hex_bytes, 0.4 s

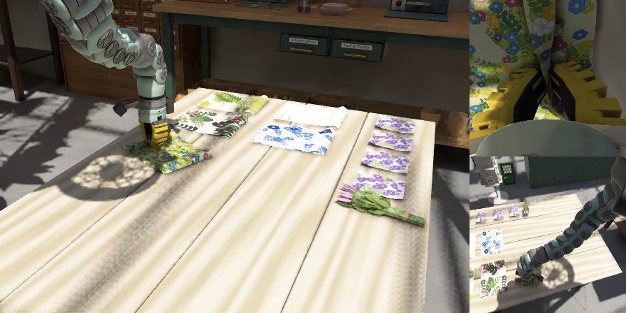R -202 497 1106, -2 100 2, -66 -2 75, 6. Camera 513, 1 44 90, 100 -2 0

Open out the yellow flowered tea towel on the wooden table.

7FE8017DB800800800EA8
